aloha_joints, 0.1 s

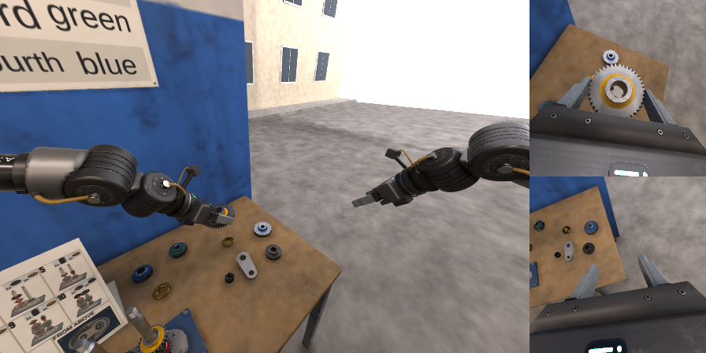R joints 129 77 -108 123 -65 2 -65, 513 -408 1115, 59 26 -76, 40 -91 0, 70. L joints 118 27 -113 117 -36 -11 -50, 562 42 1090, 45 -53 -72, -76 -65 0, 90. Torso joints 728. Base. Head -11 30. Camera 140 -16 1449, 85 -17 -50, -20 -98 0
[2.063, 0.479, -1.976, 2.043, -0.633, -0.188, -0.867, 0.82, 2.246, 1.350, -1.889, 2.141, -1.129, 0.035, -1.137, 0.63, 0.728, 0.000, 0.000, 0.000, -0.199, 0.522]

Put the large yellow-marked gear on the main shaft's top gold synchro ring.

[2.071, 0.485, -1.974, 2.057, -0.634, -0.194, -0.861, 0.65, 2.251, 1.353, -1.886, 2.151, -1.135, 0.033, -1.130, 0.63, 0.728, -0.032, -0.002, 0.112, -0.199, 0.522]
